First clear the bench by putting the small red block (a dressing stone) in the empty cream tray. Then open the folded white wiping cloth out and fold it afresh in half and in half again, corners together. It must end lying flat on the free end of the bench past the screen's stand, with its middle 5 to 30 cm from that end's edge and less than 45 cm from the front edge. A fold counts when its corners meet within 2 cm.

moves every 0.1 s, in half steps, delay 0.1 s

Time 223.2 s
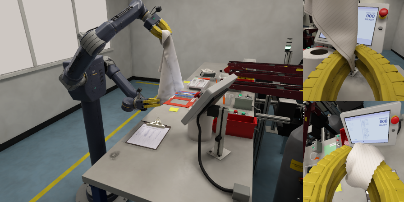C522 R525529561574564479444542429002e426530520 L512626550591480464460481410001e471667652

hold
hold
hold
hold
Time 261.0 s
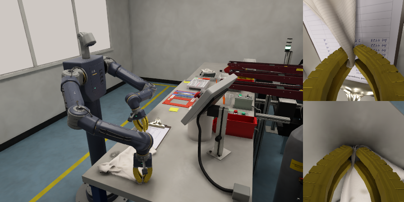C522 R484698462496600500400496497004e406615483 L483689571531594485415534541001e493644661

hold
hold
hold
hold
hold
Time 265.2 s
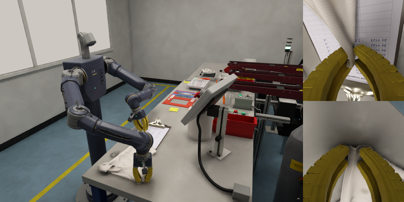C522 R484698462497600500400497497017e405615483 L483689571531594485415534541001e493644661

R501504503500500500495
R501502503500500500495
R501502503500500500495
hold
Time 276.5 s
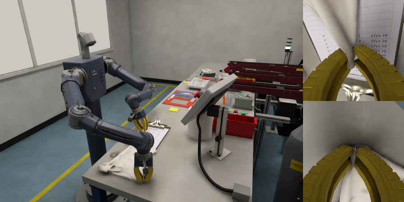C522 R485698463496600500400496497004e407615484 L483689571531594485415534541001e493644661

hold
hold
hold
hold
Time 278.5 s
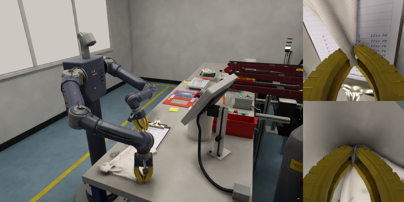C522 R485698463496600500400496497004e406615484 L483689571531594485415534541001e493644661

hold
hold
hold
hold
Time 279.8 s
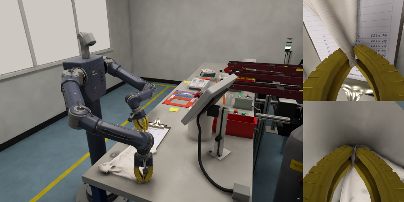C522 R485698463496600500400496497004e406615484 L483689571531594485415534541001e493644661

hold
hold
hold
hold
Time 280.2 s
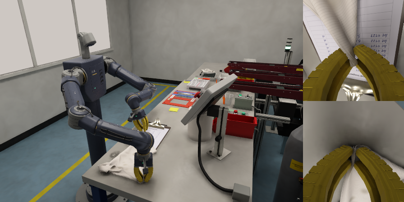C522 R485698463496600500400496497004e406615484 L483689571531594485415534541001e493644661

hold
hold
hold
hold
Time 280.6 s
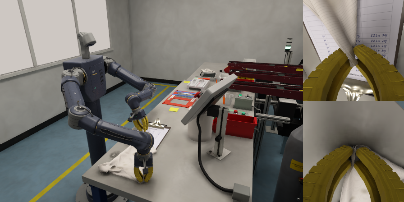C522 R485698463496600500400496497004e406615484 L483689571531594485415534541001e493644661

hold
hold
hold
hold
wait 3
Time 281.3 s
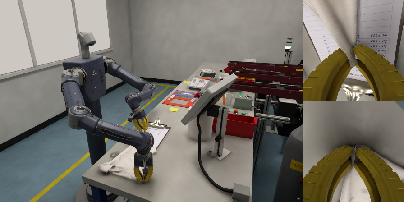C522 R485698463496600500400496497004e406615484 L483689571531594485415534541001e493644661

hold
hold
R500500500
hold
R501498498
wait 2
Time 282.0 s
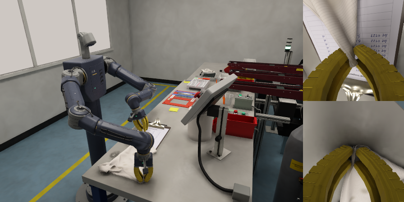C522 R485698463496600500400496497004e406615484 L483689571531594485415534541001e493644661

hold
hold
hold
hold
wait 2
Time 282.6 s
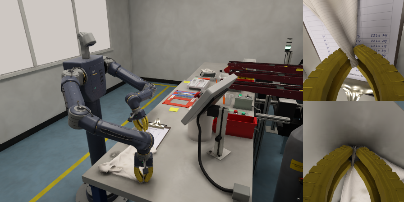C522 R485698463496600500400496497004e407615484 L483689571531594485415534541001e493644661

hold
hold
hold
hold
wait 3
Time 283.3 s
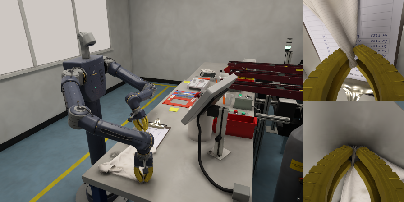C522 R485698463496600500400496497004e407615484 L483689571531594485415534541001e493644661

hold
hold
hold
hold
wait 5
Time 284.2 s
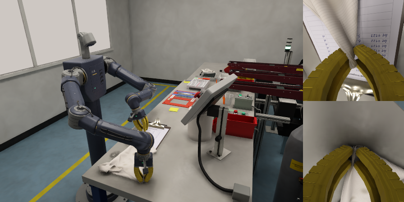C522 R485698463496600500400496497004e407615484 L483689571531594485415534541001e493644661

hold
hold
hold
hold
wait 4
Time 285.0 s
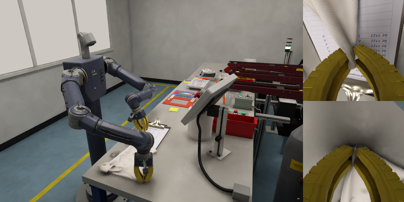C522 R485698463496600500400496497004e407615484 L483689571531594485415534541001e493644661

hold
hold
hold
hold
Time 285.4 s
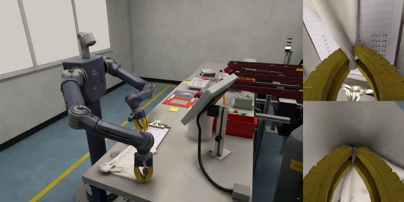C522 R485698463496600500400496497004e407615484 L483689571531594485415534541001e493644661

hold
hold
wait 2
R500500500500500500509
hold
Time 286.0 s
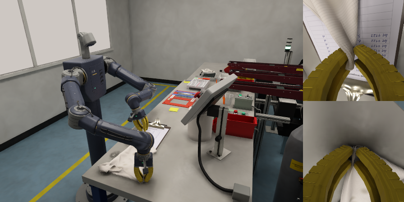C522 R485698463496600500400496497004e407615484 L483689571531594485415534541001e493644661

hold
hold
R500502500500500500493
R500502500500500500492
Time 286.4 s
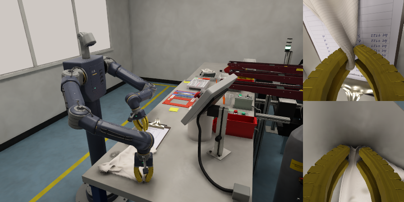C522 R485698463496600500400496497015e407615484 L483689571531594485415534541001e493644661

R499504502500500500492
hold
hold
R501502503
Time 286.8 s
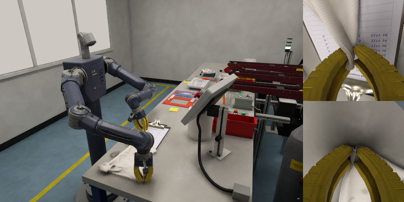C522 R485698463496600500400496497007e407615484 L483689571531594485415534541001e493644661

hold
R499500502
R499498502
hold
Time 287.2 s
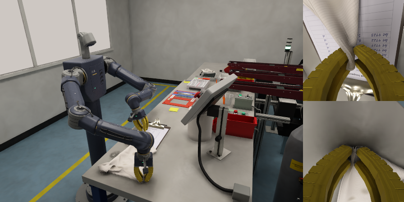C522 R485698463496600500400496497006e406615484 L483689571531594485415534541001e493644661

R500496500
R500494500
R500492500
hold
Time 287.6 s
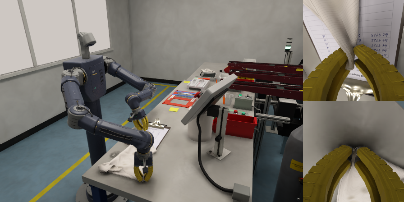C522 R485697463496600500400496497007e406615483 L483689571531594485415534541001e493644661

hold
hold
hold
hold
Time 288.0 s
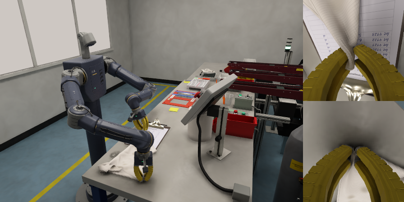C522 R485697463496600500400496497007e406615483 L483689571531594485415534541001e493644661

hold
hold
hold
R500500500500500500493
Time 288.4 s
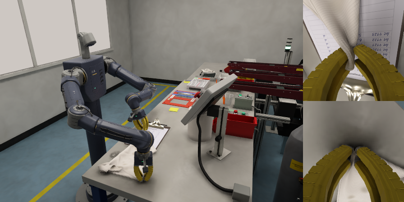C522 R485697463496600500400496497007e406615483 L483689571531594485415534541001e493644661

hold
hold
hold
hold
